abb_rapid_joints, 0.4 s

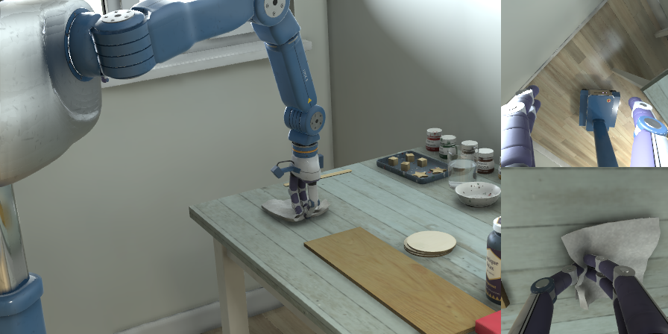R joints 103 28 79 -1 -19 -72, 532 -403 20, 7 7 -100, 70 71 10, 0, tips 0 -9 147, 12 7 148, -12 8 148. L joints 128 0 67 0 -60 90, 658 226 307, 0 0 -100, 0 -100 0, 126, tips 0 75 145, 12 -74 147, -12 -74 147. Torso joints 807. Camera -1117 -874 759, 88 32 -34, 31 -95 -8
T_ROB_R: MoveAbsJ [102.9,28.3,79.4,-0.9,-19.2,-72.3], vmax, fine, tool0;
T_ROB_R: g_MoveTo 0.0;
T_ROB_R: Set_thumb [0.0,-8.7,147.1];
T_ROB_R: Set_index [11.5,6.7,148.0];
T_ROB_R: Set_middle [-11.5,7.7,148.0];
T_ROB_L: MoveAbsJ [127.8,0.0,67.3,-0.1,-59.6,90.1], vmax, fine, tool0;
T_ROB_L: g_MoveTo 126.1;
T_ROB_L: Set_thumb [0.0,75.2,145.4];
T_ROB_L: Set_index [11.5,-74.1,146.5];
T_ROB_L: Set_middle [-11.5,-74.1,146.5];
Set_torso [807.5];

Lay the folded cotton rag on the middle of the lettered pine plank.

T_ROB_R: MoveAbsJ [107.3,31.4,83.6,-9.3,-19.2,-67.0], vmax, fine, tool0;
T_ROB_R: Set_thumb [0.0,6.1,140.1];
T_ROB_R: Set_index [11.5,-3.3,143.2];
T_ROB_R: Set_middle [-11.5,-4.6,142.8];
T_ROB_L: MoveAbsJ [127.8,0.0,67.2,-0.1,-59.6,90.1], vmax, fine, tool0;
